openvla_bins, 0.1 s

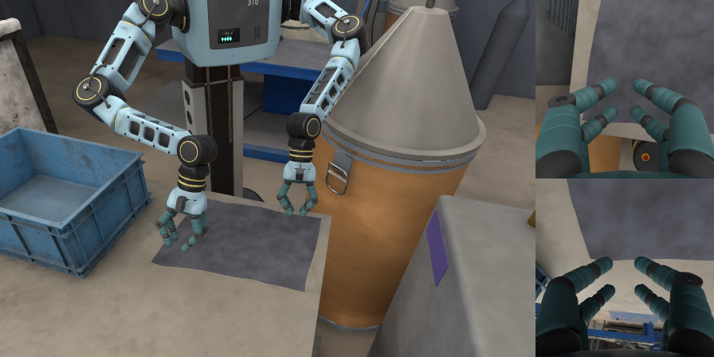R -203 146 797, -24 94 26, 96 27 -11, 22, tips 19 -21 130, 19 18 130, -19 20 130, -19 -20 130. L 76 84 904, -6 98 21, -99 -8 10, 16, tips 19 16 129, 19 -16 129, -19 -16 129, -19 14 129. Camera 1386, 5 -80 -60

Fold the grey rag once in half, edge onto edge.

143 132 124 125 127 124 0 128 128 128 128 128 128 128 128 128 128 128 128 114 124 132 129 128 130 17 128 128 128 128 127 129 128 127 129 128 130 129
